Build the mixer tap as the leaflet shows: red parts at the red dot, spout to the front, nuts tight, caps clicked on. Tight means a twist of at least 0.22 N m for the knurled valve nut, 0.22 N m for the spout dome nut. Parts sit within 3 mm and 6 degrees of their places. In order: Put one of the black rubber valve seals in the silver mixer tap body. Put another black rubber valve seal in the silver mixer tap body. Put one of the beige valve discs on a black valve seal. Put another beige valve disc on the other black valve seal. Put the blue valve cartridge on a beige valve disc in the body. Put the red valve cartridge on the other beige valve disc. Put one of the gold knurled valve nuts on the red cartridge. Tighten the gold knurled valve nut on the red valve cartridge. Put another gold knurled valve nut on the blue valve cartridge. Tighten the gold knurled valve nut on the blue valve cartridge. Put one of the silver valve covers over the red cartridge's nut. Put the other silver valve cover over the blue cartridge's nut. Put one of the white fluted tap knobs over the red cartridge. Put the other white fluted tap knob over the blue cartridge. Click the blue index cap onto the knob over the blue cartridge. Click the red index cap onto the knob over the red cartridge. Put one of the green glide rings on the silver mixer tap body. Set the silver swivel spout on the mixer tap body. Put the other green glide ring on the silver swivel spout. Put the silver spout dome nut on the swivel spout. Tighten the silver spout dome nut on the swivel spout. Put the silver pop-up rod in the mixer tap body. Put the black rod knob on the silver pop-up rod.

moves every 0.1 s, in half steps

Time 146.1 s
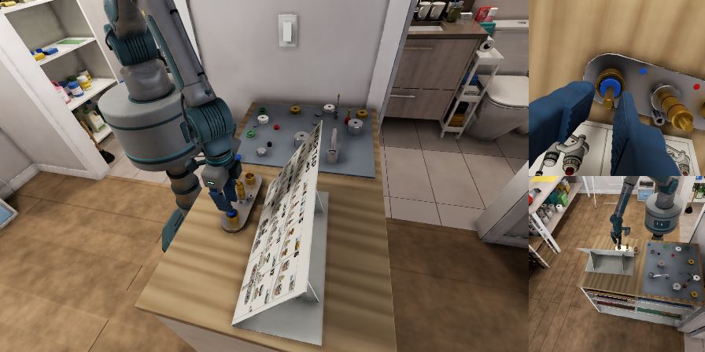C544 R464634361500600500529500596022e429494410

R502460506
R506460519
R511464536
R516476554
R522486565
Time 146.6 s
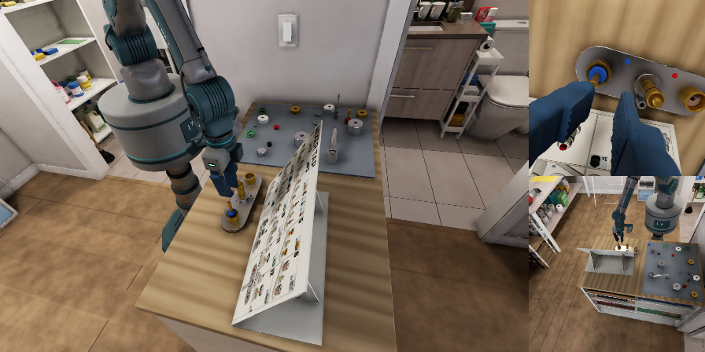C544 R466625368500600500529500596022e428488417

R526494573
R528494579499498498500
R530496585
R529496589
R531496591
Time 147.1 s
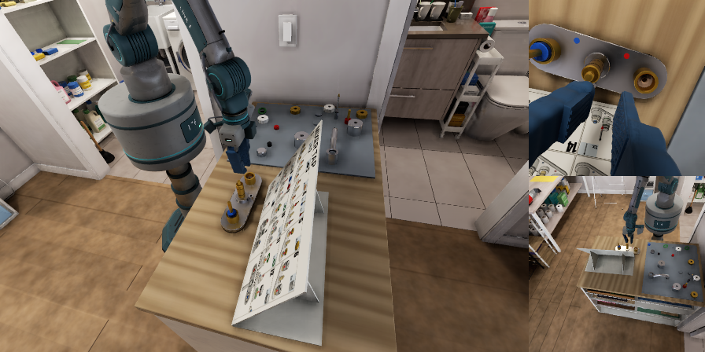C544 R473624386500600499528501596022e432483428

R533494590
R542496586
R549498579
R559498572502498499500
R566498566
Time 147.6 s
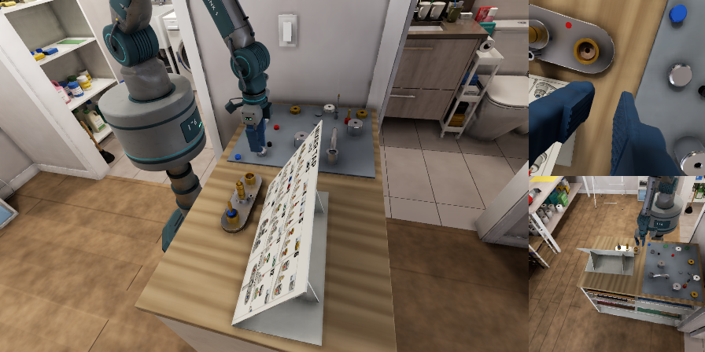C544 R486624409500600499528501596022e439482440

R570498563
R570500561
R570500561
R570498561
R570498563
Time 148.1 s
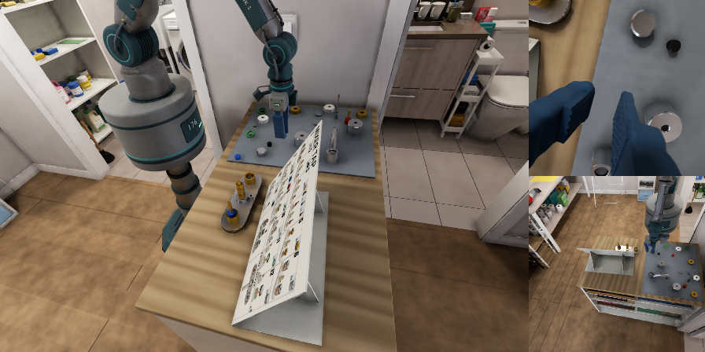C544 R505624425500600499527501596022e449486448

R572500562501498498500
R570500563
R571500561
R570498559500498500500
R570498557
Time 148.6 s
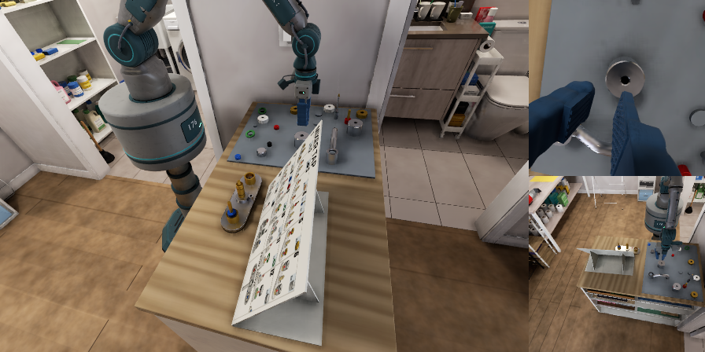C544 R524625442500600499526501597022e458493457

R573500555
R576502550
R580504544
R582504542
R583504540
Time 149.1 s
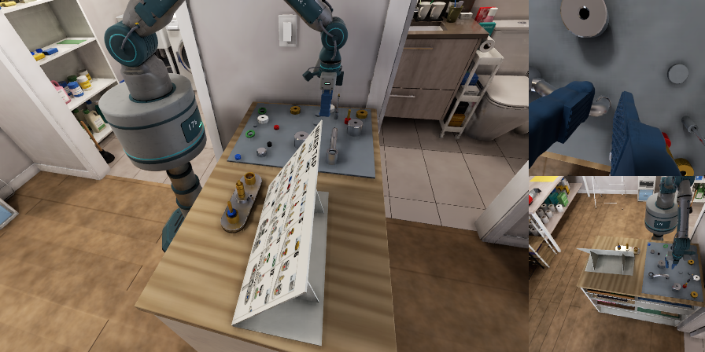C544 R545626454499600499526501597022e469505464

R583504540501498498500
R581504538
R574504538
R562504540
R549506545
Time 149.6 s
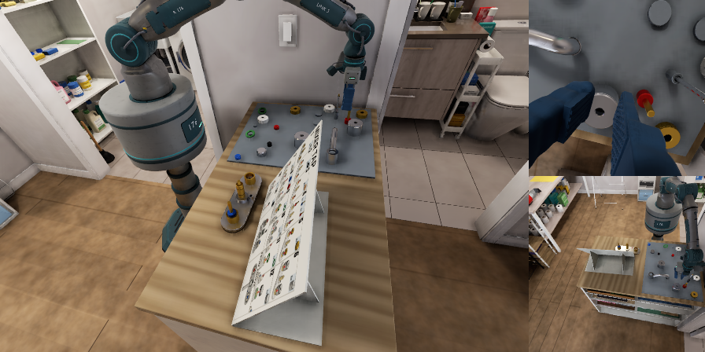C544 R566627465499600500525501597022e479524470

R533508547
R521510548
R513512540
R508516531
R502520516499498498500
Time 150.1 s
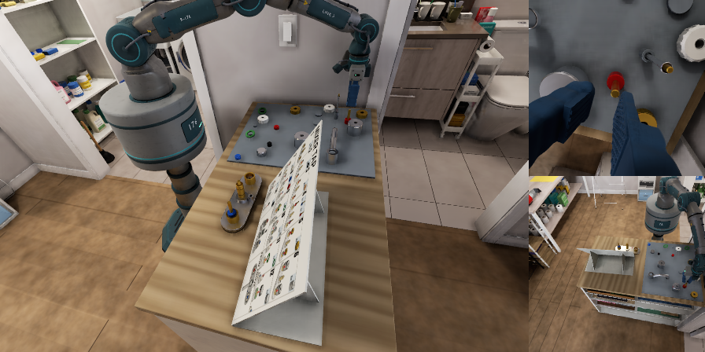C544 R572631476500600500525500597022e482534476

R499520504
R496512499
R496506499
R498502499
hold
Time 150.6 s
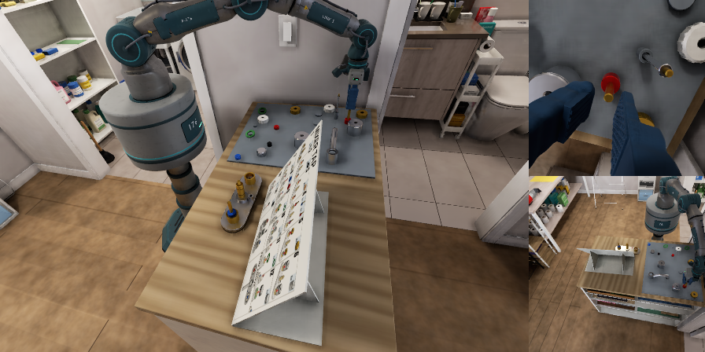C544 R573635477500600499524501597022e483537476

hold
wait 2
R496496499
R495502497
R497512495
R497522495
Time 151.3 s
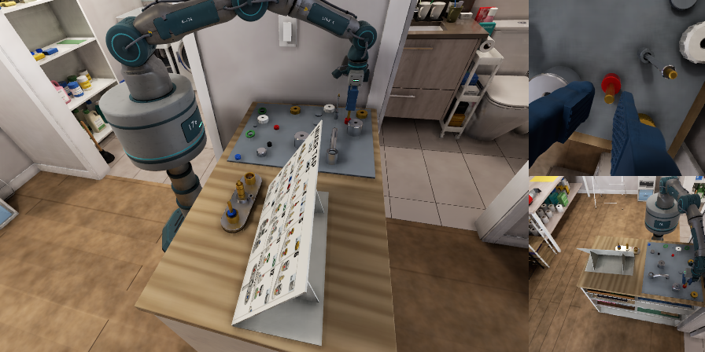C544 R573636477501600499524501597022e483538476

R497524495502500500500
R495524497
R494524500
R496518501
R496506499500500500500
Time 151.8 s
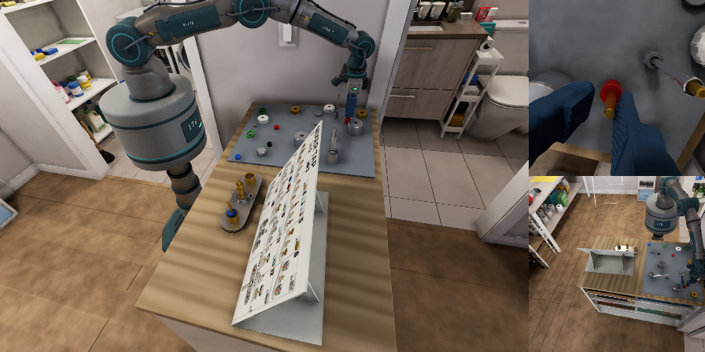C544 R573643477500600500524500597022e484542476

hold
R496496499
hold
R496498499500500500484
R497498497
hold
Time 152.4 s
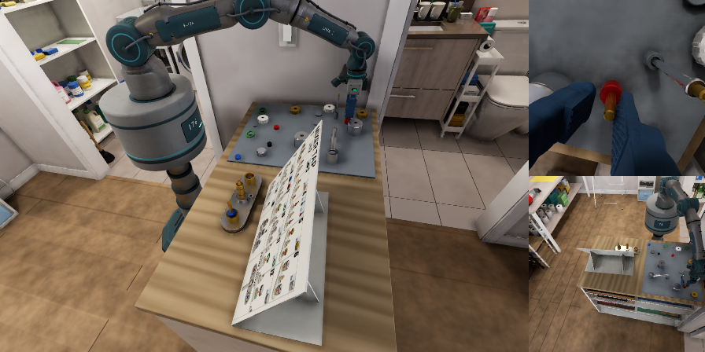C544 R573643476500600500524500597015e484542476

R495496497
R495496497
hold
R498496499500500500497
hold
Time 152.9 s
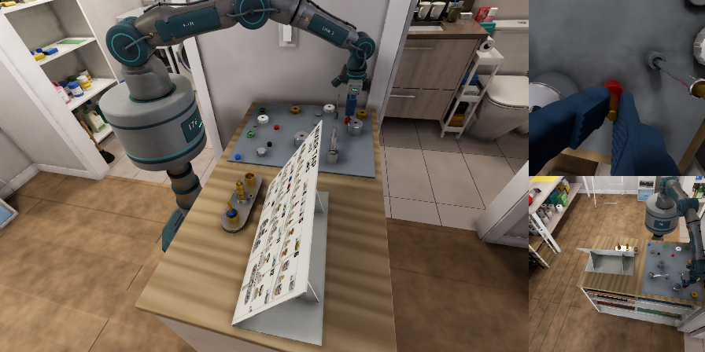C544 R573643476500600500524500597008e484542475

hold
R496496499
hold
hold
R496492499
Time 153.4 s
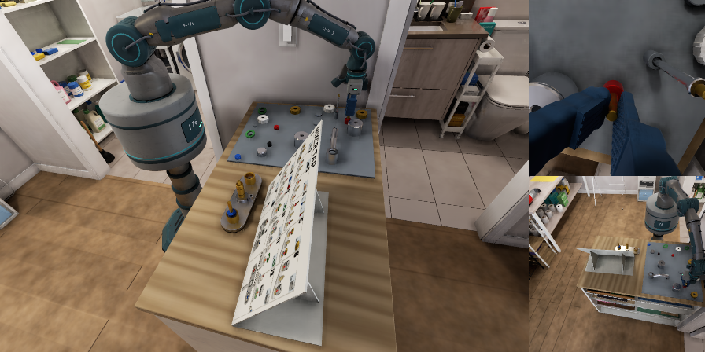C544 R573643476500600500524500597008e484542475

R496486499
R496478499
R496470499
R496462499
R498454499
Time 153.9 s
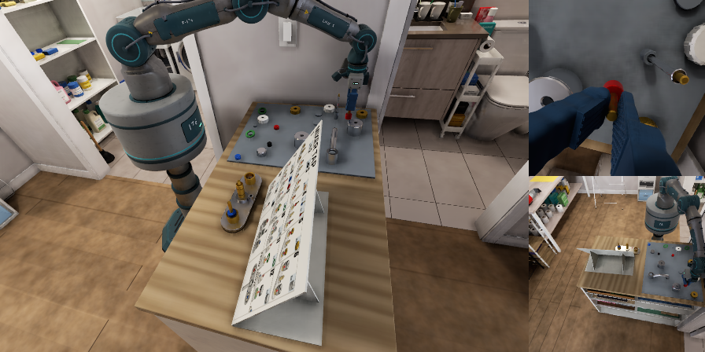C544 R572637476500600500524500597008e483538475

R497448497
R493442489
R484442477
R473452459500502500500
R465470441
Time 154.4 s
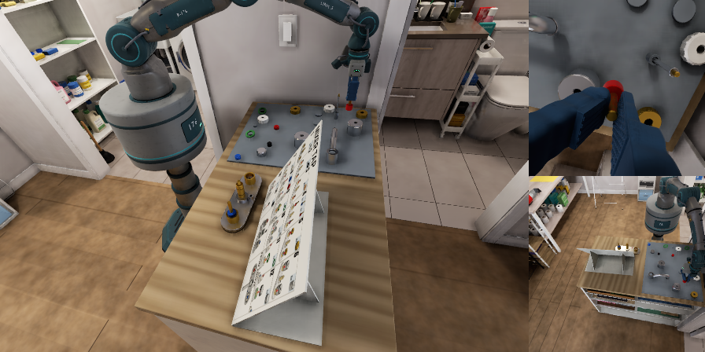C544 R569624470500600500525500597008e480527473

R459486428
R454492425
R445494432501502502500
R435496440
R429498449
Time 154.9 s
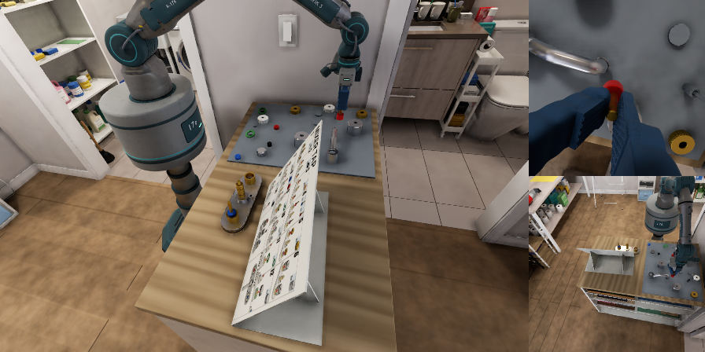C544 R556623453500600500526500597008e474513464

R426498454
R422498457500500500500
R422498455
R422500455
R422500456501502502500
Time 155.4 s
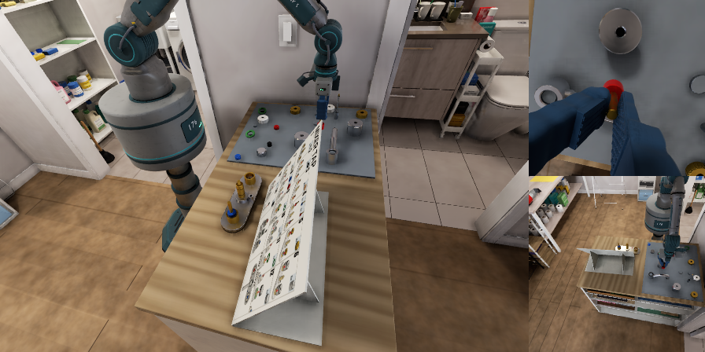C544 R536624441501600501526499597006e464500457

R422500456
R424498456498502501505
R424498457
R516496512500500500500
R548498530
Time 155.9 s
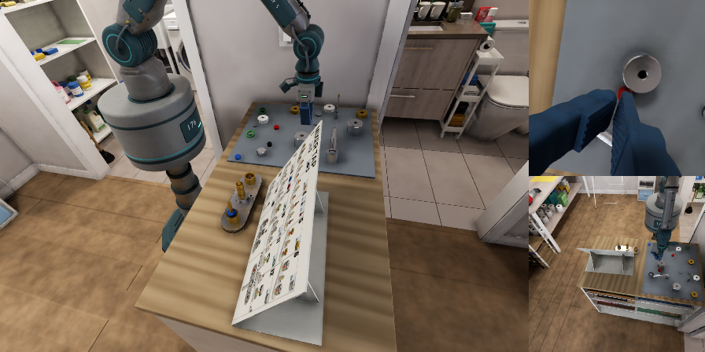C544 R527623436502600501527499596003e458493453

hold
hold
hold
R501500502500500500520
R507506504
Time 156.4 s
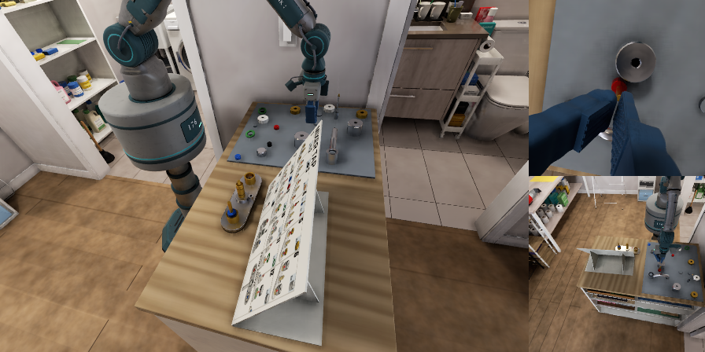C544 R528624436500600501527499596003e460495454

R510514507500498500500
R513518509
R515522508500498500500
R515522508500496500500
R510526506
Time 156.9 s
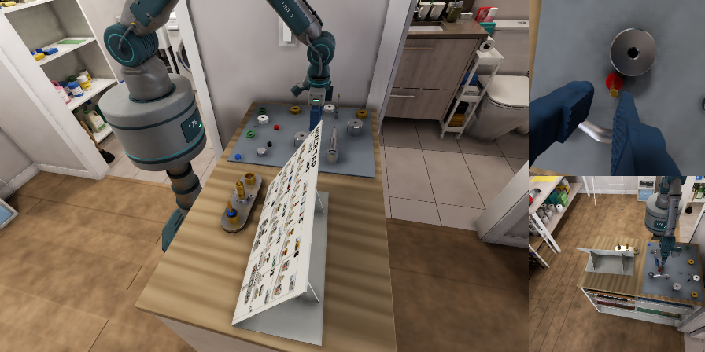C544 R533630439500600501525499597023e464500455

R505524503500498498500
R500520502
R500512500
R500506500
hold
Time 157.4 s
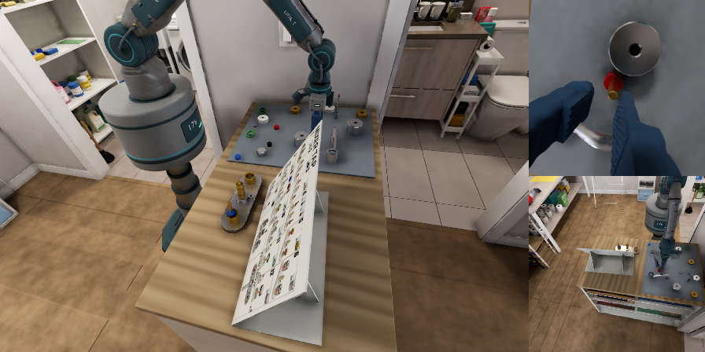C544 R534635439500600501524499597023e466504454

hold
hold
hold
hold
R496498499
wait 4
R500502500
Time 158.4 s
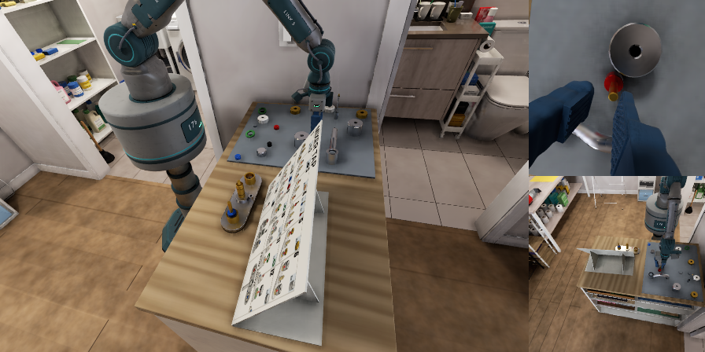C544 R533635438500600501524499597023e466504454

R500506502
R500508502
R500508502
R498508500
R498508500
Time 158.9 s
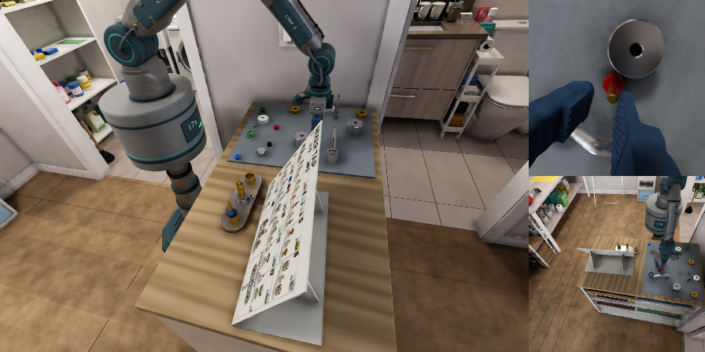C544 R534638439500600501524499597023e468506454

R498508500
R500510500
R498510499
R498510499
R498508500
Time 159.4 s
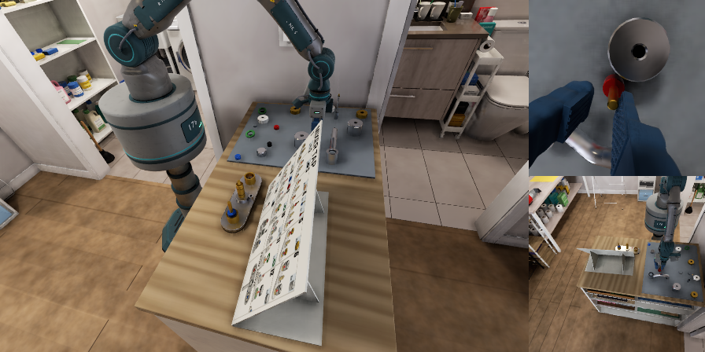C544 R534641438500600501524499597023e469508454

R498508500
R498508500
R498508500498498500500
R498510500
R498510500500500500500
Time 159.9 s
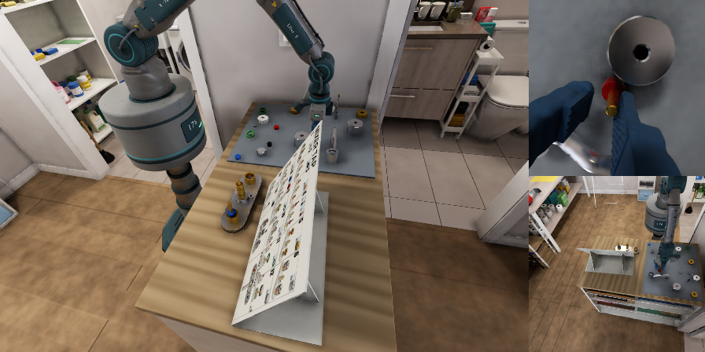C544 R534644439500600500523500597023e470510454

R498510500
R498508500
R498506500
hold
hold
R498498500500500500477
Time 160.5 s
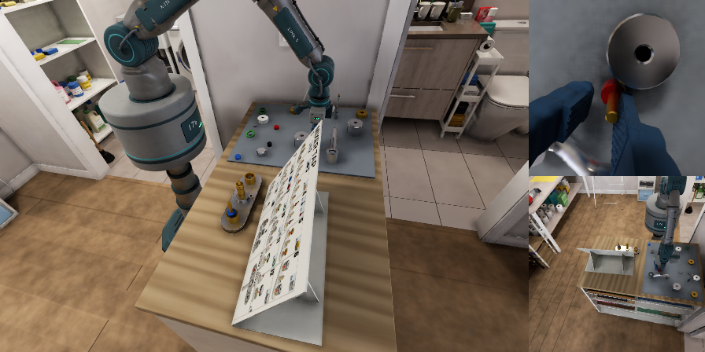C544 R534646438500600500524500597023e471511454

hold
hold
hold
hold
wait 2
R498494499
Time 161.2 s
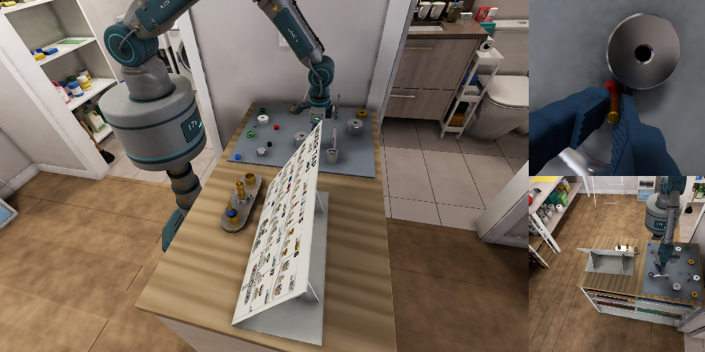C544 R534646439500600500524500597008e471511454

R496490501
R496482501
R498476500
R500470500
R498466500
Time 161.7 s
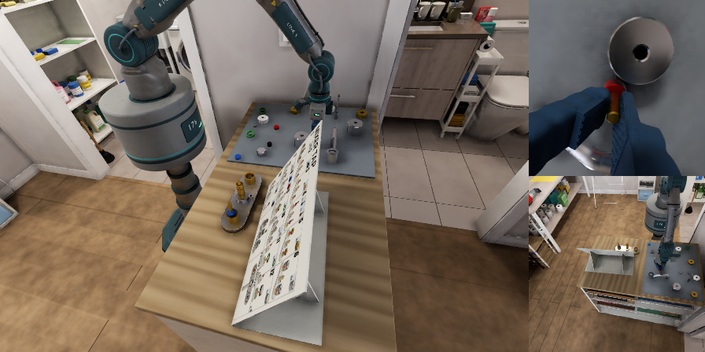C544 R534642438500600500524500597008e469508454

R496458501500502500500
R494452499
R482452492
R469458483
R456472474
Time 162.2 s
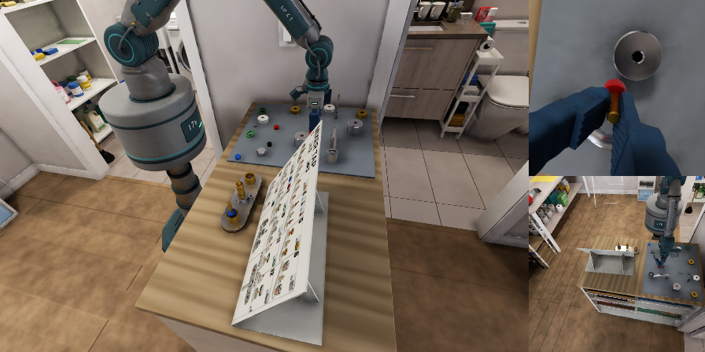C544 R531631437500600500524500597008e464500454

R448488472500502502500
R443496471
R443496471
R441496470
R441496470498502501500
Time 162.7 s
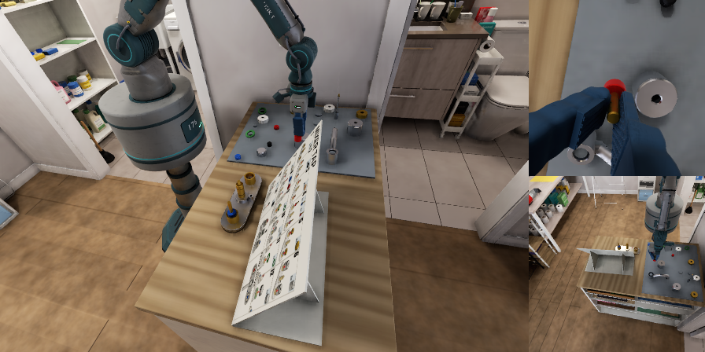C544 R516630429500600500525500597008e457493449

R442498469
R443496472
R442496470500502500500
R442496470
R444496470
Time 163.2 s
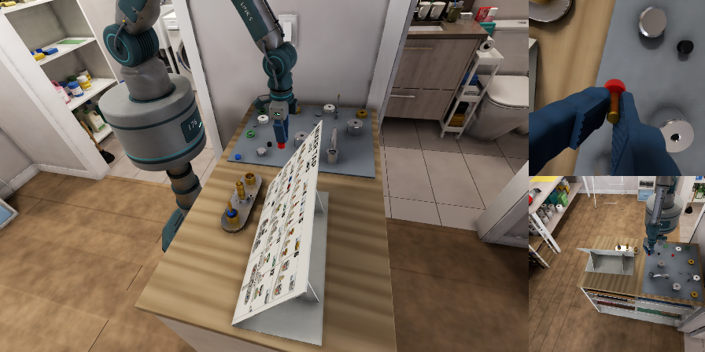C544 R502630421500600500527500596008e450488444

R444498470
R447498465
R448498463
R453498459500502500500
R457500456
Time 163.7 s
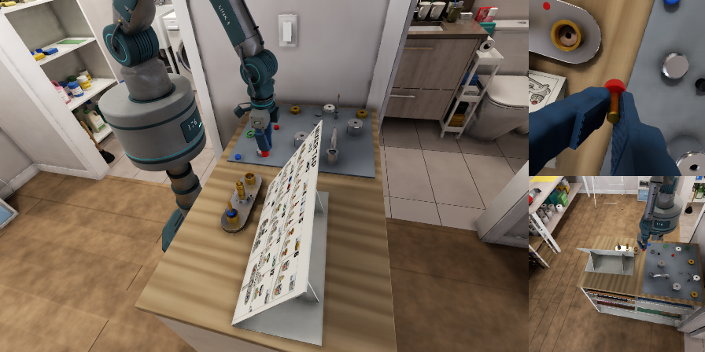C544 R488630411501600500527499596008e443485438

R458500456498502501500
R458500456
R461500459
R465500465
R471506473
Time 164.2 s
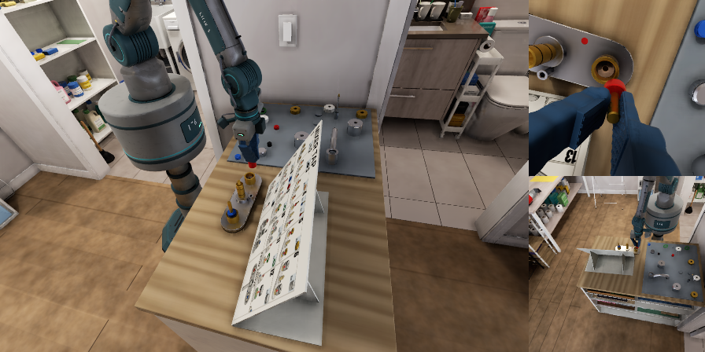C544 R478631399501600500528500596008e438485431

R479512479500502500500
R488518489
R495518497
R499512502498500501500
R499506502
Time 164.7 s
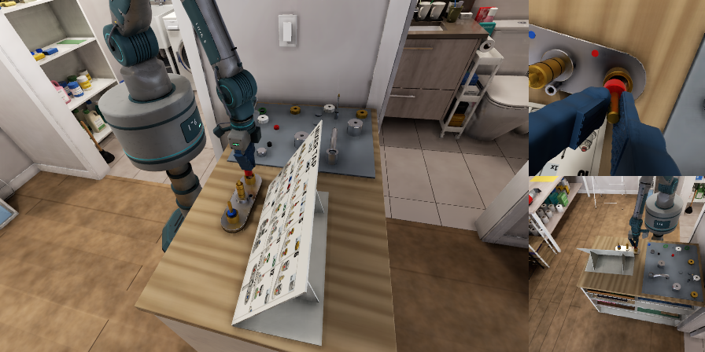C544 R475635396500600500529500596008e439488427

hold
hold
hold
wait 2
R499496504
hold
